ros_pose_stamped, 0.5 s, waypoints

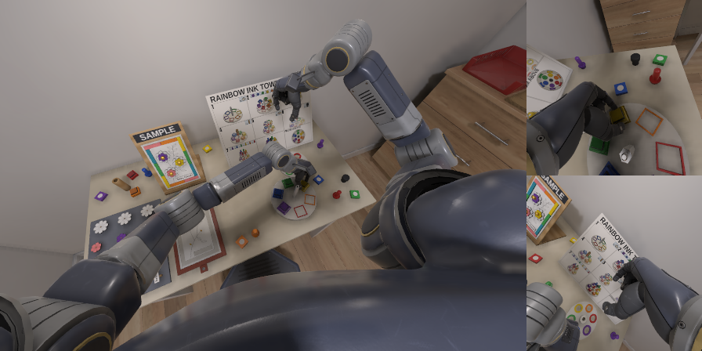R 502 -199 291, 0 0 -100, 91 42 0, 31, tips 15 15 124, 15 79 125, 6 44 74, -10 40 66, -22 39 60. L 368 -260 37, -34 -9 -94, -54 83 12, 18, tips 16 -23 124, 16 -66 125, 7 -45 63, -10 -43 56, -22 -42 51. Base. Head -15 60. Camera 98 -20 661, 48 -13 -87, -26 -96 0
right_pose: {position: {x: 0.5021, y: -0.1991, z: 0.2914}, orientation: {x: 0.540, y: 0.841, z: 0.002, w: 0.000}}
right_gripper: {position: 0.0308}
right_thumb: {thumb_x: 0.0148, thumb_y: 0.0153, thumb_z: 0.1241}
right_index: {index_x: 0.0151, index_y: 0.0786, index_z: 0.1252}
right_middle: {middle_x: 0.0062, middle_y: 0.0437, middle_z: 0.0742}
right_ring: {ring_x: -0.0100, ring_y: 0.0400, ring_z: 0.0661}
right_little: {little_x: -0.0216, little_y: 0.0393, little_z: 0.0597}
left_pose: {position: {x: 0.3677, y: -0.2604, z: 0.0372}, orientation: {x: 0.290, y: -0.940, z: -0.007, w: 0.179}}
left_gripper: {position: 0.0176}
left_thumb: {thumb_x: 0.0158, thumb_y: -0.0229, thumb_z: 0.1244}
left_index: {index_x: 0.0156, index_y: -0.0659, index_z: 0.1251}
left_middle: {middle_x: 0.0068, middle_y: -0.0452, middle_z: 0.0629}
left_ring: {ring_x: -0.0105, ring_y: -0.0425, ring_z: 0.0558}
left_little: {little_x: -0.0220, little_y: -0.0417, little_z: 0.0508}
base: {forward: 0.0000, left: 0.0000, turn_left: 0.000}
head: {pan: -0.268, tilt: 1.047}

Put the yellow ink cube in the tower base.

right_pose: {position: {x: 0.5020, y: -0.1992, z: 0.2914}, orientation: {x: 0.540, y: 0.841, z: 0.001, w: 0.001}}
right_gripper: {position: 0.0306}
right_thumb: {thumb_x: 0.0147, thumb_y: 0.0154, thumb_z: 0.1241}
right_middle: {middle_x: 0.0062, middle_y: 0.0437, middle_z: 0.0735}
right_ring: {ring_x: -0.0101, ring_y: 0.0402, ring_z: 0.0653}
right_little: {little_x: -0.0214, little_y: 0.0393, little_z: 0.0598}
left_pose: {position: {x: 0.3710, y: -0.2619, z: 0.0319}, orientation: {x: 0.286, y: -0.950, z: 0.024, w: 0.122}}
left_gripper: {position: 0.0032}
left_thumb: {thumb_x: 0.0157, thumb_y: -0.0350, thumb_z: 0.1216}
left_index: {index_x: 0.0167, index_y: -0.0556, index_z: 0.1223}
left_middle: {middle_x: 0.0069, middle_y: -0.0453, middle_z: 0.0628}
left_ring: {ring_x: -0.0107, ring_y: -0.0428, ring_z: 0.0555}
left_little: {little_x: -0.0216, little_y: -0.0417, little_z: 0.0508}
base: {forward: -0.0001, left: -0.0001, turn_left: 0.000}
head: {pan: -0.267, tilt: 1.046}
